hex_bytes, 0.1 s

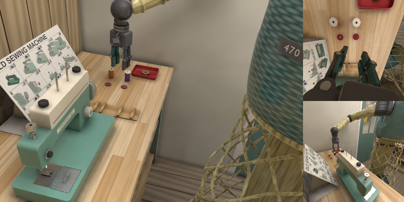R -88 547 1041, 0 100 0, 89 0 -46, 42. Base. Camera 694, 5 58 81, 100 -9 0

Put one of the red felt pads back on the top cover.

86580288E80781872DA01800800800
